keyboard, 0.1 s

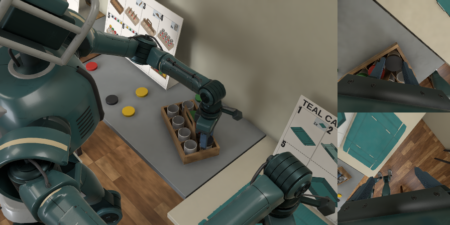R 201 781 399, 0 100 0, 8 0 -100, 110. L 133 1059 883, -1 100 0, -44 0 -90, 46. Base. Camera 1124, 1 73 69, 100 -1 0

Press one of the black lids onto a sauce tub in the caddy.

L> f1 x7
